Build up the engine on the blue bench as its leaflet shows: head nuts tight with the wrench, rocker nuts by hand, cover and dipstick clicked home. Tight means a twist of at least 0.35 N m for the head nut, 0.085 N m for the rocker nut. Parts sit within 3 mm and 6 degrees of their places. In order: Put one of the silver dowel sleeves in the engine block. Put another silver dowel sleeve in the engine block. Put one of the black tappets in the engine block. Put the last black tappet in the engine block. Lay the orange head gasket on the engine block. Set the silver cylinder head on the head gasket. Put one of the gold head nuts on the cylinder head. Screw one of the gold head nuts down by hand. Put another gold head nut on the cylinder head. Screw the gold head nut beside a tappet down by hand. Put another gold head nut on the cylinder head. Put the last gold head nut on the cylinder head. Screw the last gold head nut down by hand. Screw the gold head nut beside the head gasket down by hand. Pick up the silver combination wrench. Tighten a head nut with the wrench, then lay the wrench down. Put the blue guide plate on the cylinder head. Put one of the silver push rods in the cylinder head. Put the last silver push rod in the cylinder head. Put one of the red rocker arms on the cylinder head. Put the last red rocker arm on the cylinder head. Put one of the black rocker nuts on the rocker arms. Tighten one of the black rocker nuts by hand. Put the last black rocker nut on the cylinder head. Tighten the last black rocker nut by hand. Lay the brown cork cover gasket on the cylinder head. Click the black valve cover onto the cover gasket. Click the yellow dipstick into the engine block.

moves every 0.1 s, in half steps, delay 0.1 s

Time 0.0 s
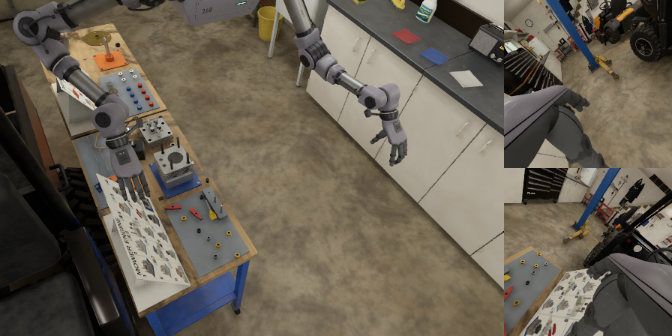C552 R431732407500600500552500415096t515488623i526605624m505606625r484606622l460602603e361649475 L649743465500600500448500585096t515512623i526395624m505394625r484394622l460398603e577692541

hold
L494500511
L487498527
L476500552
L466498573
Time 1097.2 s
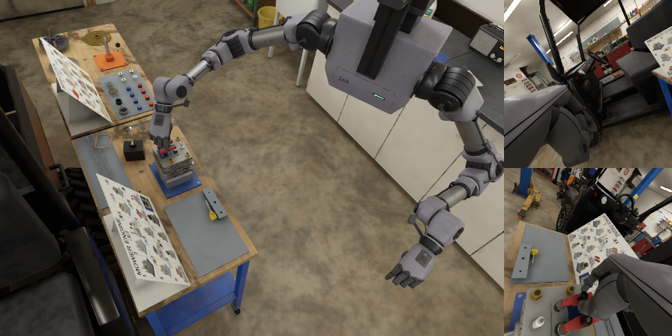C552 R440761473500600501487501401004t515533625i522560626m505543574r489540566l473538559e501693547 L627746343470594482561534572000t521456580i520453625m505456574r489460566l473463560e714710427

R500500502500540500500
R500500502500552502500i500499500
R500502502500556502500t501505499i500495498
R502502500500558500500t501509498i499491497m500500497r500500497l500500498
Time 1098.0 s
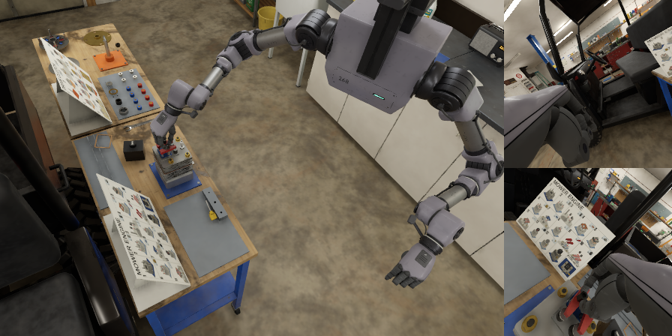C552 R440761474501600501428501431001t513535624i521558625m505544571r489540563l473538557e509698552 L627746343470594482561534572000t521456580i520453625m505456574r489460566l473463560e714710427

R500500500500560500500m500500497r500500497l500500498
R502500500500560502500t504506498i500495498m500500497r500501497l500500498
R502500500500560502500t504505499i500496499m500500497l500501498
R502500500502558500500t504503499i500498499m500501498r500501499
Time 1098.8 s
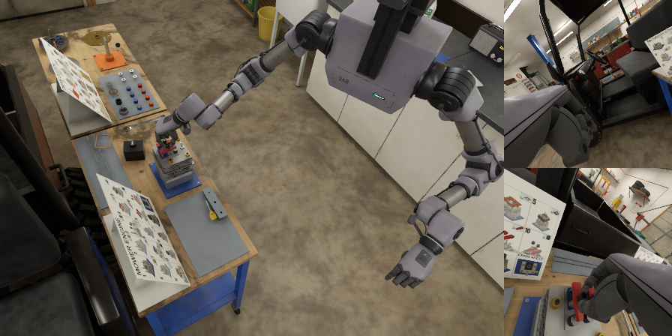C552 R441761474500600500400500507003t515533624i521558625m505544565r488541558l473539553e520718534 L627746343470594482561534572000t521456580i520453625m505456574r489460566l473463560e714710427

R502500498502558500500t501511497i499491497m500500499r500501499l500501498
R502500498502558500500t502511497i499492497m500500497r500501497
R502500500502548500500t503508498i499494498
R502500500502536500500t504507498i500496498m500501498l500500499
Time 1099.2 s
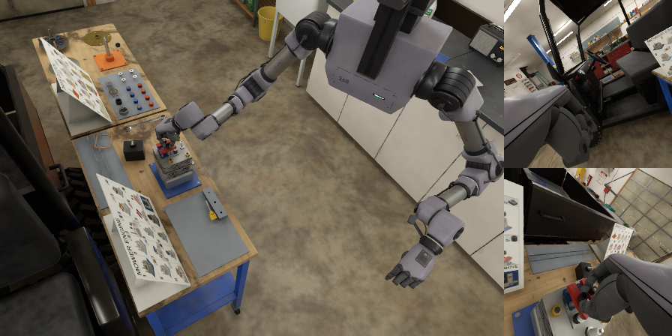C552 R441761474500600500412500547001t513534624i521557625m505544565r488542558l472540553e522723520 L627746343470594481561534572000t521456580i520453625m505456574r489460566l473463560e714710427

R502500500502520500500t504506499i500496499
Rt503505499i500497499m500500501r500500501
Rt502506499i499495499l500500501
Rt502505499i500496499
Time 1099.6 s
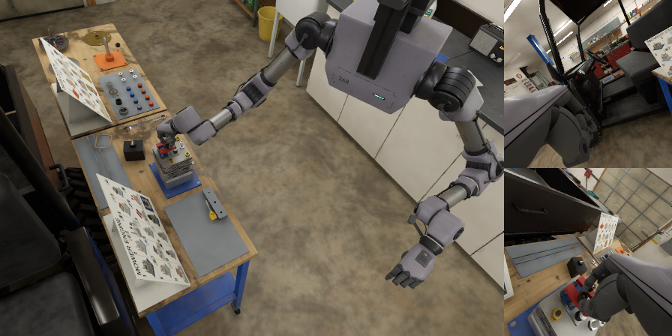C552 R442761474500600500420500561002t515534624i521558625m505545564r488542557l472540552e522724514 L627746343470594482561534572000t521456580i520453625m505456574r489460566l473463560e714710427

R500500500500502498500t502504499i500497499m500500502r500499501
Rt502503499i500498499r500499502l500499502
R500502500500500500500t501502500i500499500r500500501l500499501
Rt500501500m500500499r500501499l500500499
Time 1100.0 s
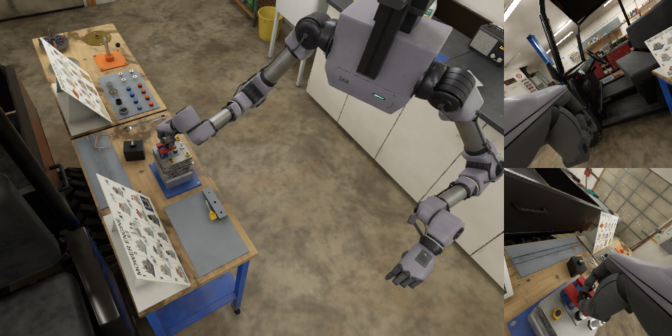C552 R442761474501600500421500561002t515534624i521559625m505545566r488541559l473539554e522724514 L627746343470594482561534572000t521456580i520453625m505456574r489460566l473463560e714710427

Rt500499500i500500501l500501499
Ri500501500
R500500500t500499500
Rt500499500i500501499
Rt500496500i500504500
Rt500496500i500504500m500499504r500499503l500499503
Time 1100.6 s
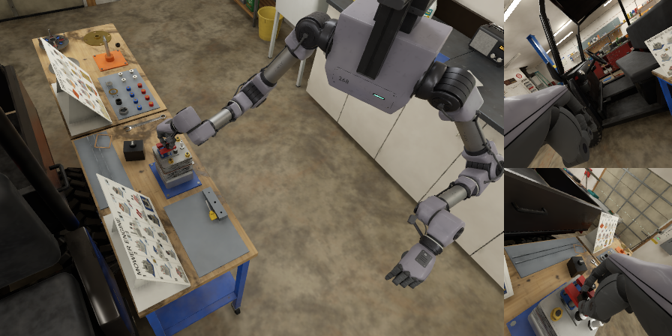C552 R442761474500600500421500561005t514532625i522560626m505545565r488543557l472540553e522724514 L627746343470594482561534572000t521456580i520453625m505456574r489460566l473463560e714710427

Rm500500506r500498506l500499504
Ri500502500m500499507r500498507l500499504
Rm500500505l500499504
Rr500500503
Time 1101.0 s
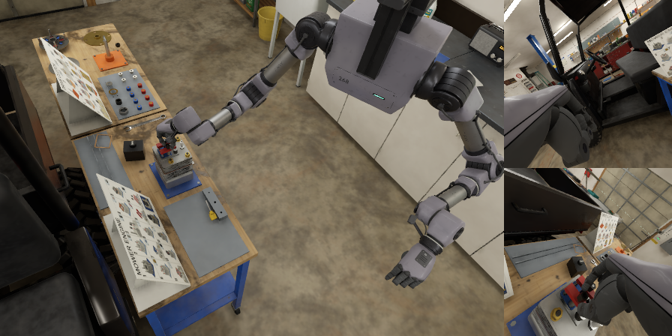C552 R442761474500600500421500561010t514529625i522564626m505544571r489541563l473539556e522724514 L627746343470594482561534572000t521456580i520453625m505456574r489460566l473463560e714710427

R500500500500492500500m500500502
R498500500500474500500r500500501
R498500500500454500500
R498500502500434500500
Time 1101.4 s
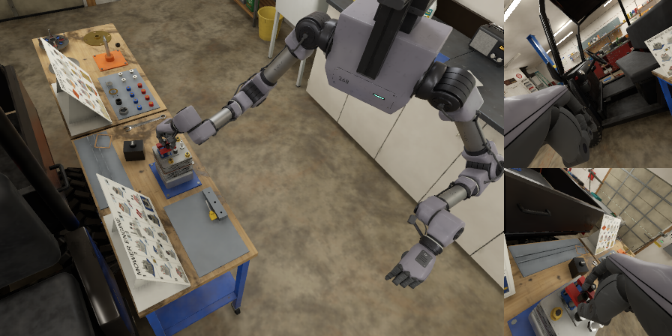C552 R441761474500600500416500555010t514528625i522565626m505543574r489540566l473538559e522724516 L627746343470594482561534572000t521456580i520453625m505456574r489460566l473463560e714710427

R498500500500422498500t501500500
R496500501500416498500
R496500499498416500500
R498500500498416500500
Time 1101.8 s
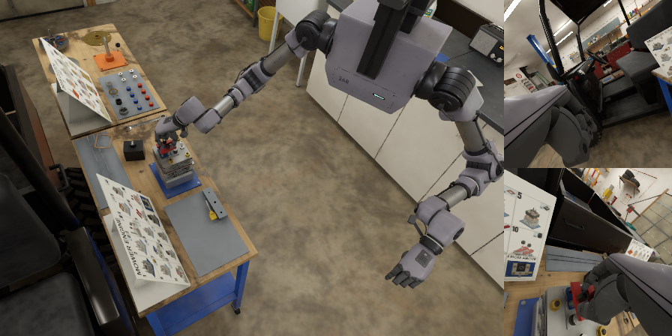C552 R441761474501600502400501507010t515528625i522565626m505543574r489540566l473538559e520719533 L627746343470594482561534572000t521456580i520453625m505456574r489460566l473463560e714710427

R500498500498418498500
R498498498498416498500
R498498498498418498500
R498500498498416498500
